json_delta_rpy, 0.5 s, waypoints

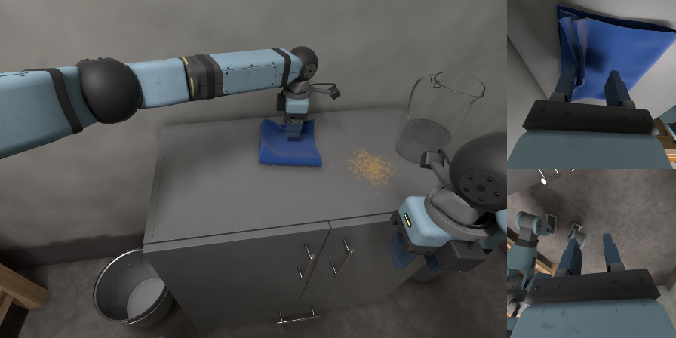R 559 -139 942, 0 0 -100, 56 -83 0, 36. L 813 206 857, 0 0 -100, -82 -58 0, 50. Camera 290 -48 1291, 55 41 -73, 60 -80 0

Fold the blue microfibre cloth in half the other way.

{"right": {"position": {"x": -0.4, "y": -0.4, "z": 0.5}}, "left": {"position": {"x": -33.1, "y": 64.2, "z": 8.3}, "rotation": {"roll": 0.0, "pitch": 0.0, "yaw": 0.1}}}
